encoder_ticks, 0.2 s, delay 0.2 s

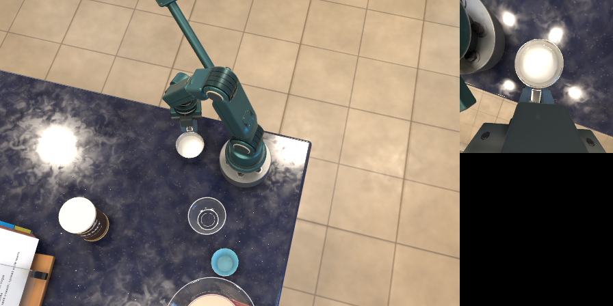R joints 53 11 134 11 39 -124, 97 -148 45, 6 12 -99, 89 -46 0, 17. Camera 250 354 1237, -17 -31 -94, -86 51 -1
2652,2170,3571,2173,2496,636,17

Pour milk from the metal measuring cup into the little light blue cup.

2411,1956,3568,2155,2686,850,0
